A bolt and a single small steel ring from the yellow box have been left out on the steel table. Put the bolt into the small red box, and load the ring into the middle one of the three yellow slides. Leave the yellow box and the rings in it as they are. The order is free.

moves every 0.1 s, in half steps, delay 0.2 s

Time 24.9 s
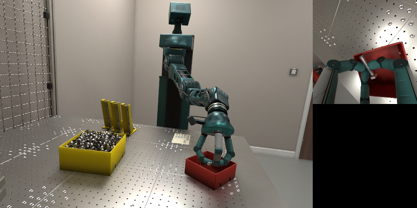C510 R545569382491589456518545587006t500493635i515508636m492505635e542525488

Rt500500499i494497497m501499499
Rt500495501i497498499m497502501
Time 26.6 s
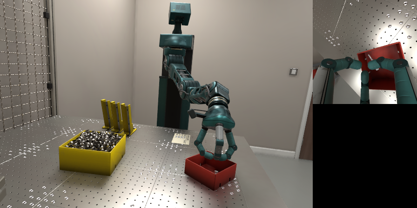C510 R545558382491589456518545587020t500482637i516509636m484509636e542525487

R498426538500500500500t500485510i513507511m487507511
R500446534502498501500t500489512i512507513m488507513
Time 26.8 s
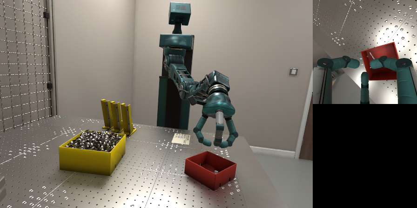C510 R544550384490589456519545587032t500476637i521512636m479512636e542525488

R499464525502498501500m493504508
R499482513
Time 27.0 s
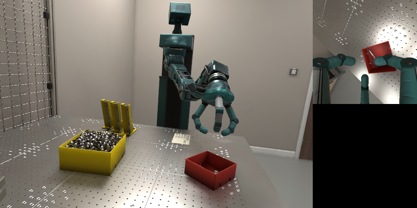C510 R544540389491589455519546587057t500463644i532518644m468518644e542527488

Rt500498501
R500500500t500499500
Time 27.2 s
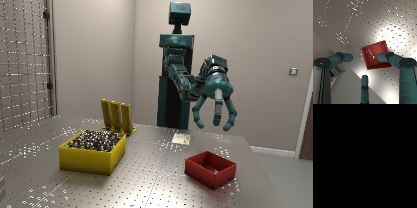C510 R544537392491589455518546587067t500460649i537521650m463521650e542528489

Rt500498500
hold
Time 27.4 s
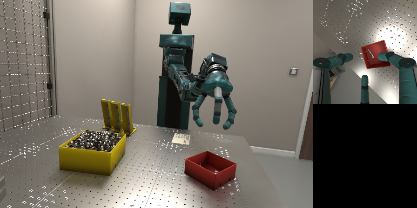C510 R544537392491589456518545587068t500459650i537522650m463521650e542527489

hold
hold
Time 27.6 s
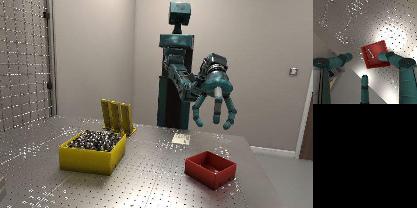C510 R544537392491589456518545587068t500458650i537522650m463521650e542527489

hold
hold
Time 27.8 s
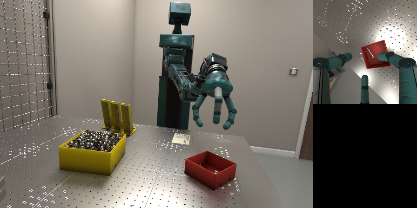C510 R544537392491589456518545587069t500458650i537522650m463521650e543527489

hold
hold
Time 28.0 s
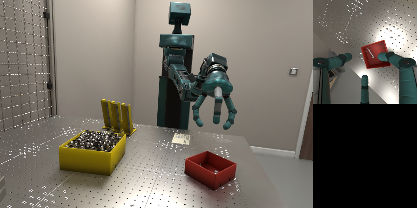C510 R544537392491589456518545587069t500458650i537522650m463521650e543527489

hold
hold
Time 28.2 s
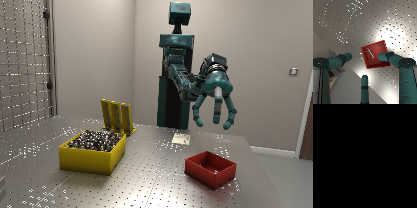C510 R544537392491589456518545587069t500458650i537522650m463521650e543527489

done
